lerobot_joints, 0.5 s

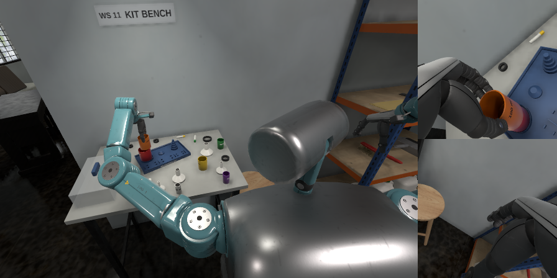R joints 134 89 -62 125 -81 103 -143, 415 -386 223, 0 0 -100, 100 0 0, 96, tips 15 -12 123, 21 106 124, 4 106 125. L joints 115 57 -63 61 70 -83 11, 673 506 157, -2 -1 -100, -98 -19 3, 47, tips 16 -14 124, 21 -76 125, 4 -76 125. Torso joints 105. Base. Camera -119 222 616, 84 -3 -53, -7 -100 -4
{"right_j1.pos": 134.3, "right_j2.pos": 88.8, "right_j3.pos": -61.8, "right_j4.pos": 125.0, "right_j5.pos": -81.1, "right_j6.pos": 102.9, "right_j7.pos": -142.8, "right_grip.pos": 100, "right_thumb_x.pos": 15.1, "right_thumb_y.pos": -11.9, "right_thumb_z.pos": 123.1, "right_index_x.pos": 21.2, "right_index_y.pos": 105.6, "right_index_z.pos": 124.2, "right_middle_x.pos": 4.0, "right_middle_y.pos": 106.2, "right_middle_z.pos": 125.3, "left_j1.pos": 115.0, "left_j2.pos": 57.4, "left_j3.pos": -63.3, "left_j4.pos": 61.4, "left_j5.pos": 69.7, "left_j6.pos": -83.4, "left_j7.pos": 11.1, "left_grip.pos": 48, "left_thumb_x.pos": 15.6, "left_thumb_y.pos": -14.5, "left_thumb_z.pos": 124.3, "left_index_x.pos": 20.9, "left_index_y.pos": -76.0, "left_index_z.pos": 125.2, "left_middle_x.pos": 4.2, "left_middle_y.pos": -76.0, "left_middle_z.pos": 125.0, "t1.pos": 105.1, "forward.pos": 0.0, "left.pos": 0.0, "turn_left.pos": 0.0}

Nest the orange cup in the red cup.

{"right_j1.pos": 134.3, "right_j2.pos": 88.8, "right_j3.pos": -61.8, "right_j4.pos": 125.0, "right_j5.pos": -81.1, "right_j6.pos": 102.9, "right_j7.pos": -142.8, "right_grip.pos": 100, "right_thumb_x.pos": 15.0, "right_thumb_y.pos": -11.9, "right_thumb_z.pos": 123.1, "right_index_x.pos": 21.2, "right_index_y.pos": 105.6, "right_index_z.pos": 124.3, "right_middle_x.pos": 4.0, "right_middle_y.pos": 106.1, "right_middle_z.pos": 125.3, "left_j1.pos": 114.2, "left_j2.pos": 55.9, "left_j3.pos": -63.7, "left_j4.pos": 57.1, "left_j5.pos": 67.1, "left_j6.pos": -80.8, "left_j7.pos": 11.9, "left_grip.pos": 33, "left_thumb_x.pos": 16.1, "left_thumb_y.pos": -23.2, "left_thumb_z.pos": 123.3, "left_index_x.pos": 21.3, "left_index_y.pos": -71.1, "left_index_z.pos": 124.9, "left_middle_x.pos": 4.4, "left_middle_y.pos": -72.4, "left_middle_z.pos": 124.2, "t1.pos": 105.1, "forward.pos": 0.1, "left.pos": 0.1, "turn_left.pos": 0.0}
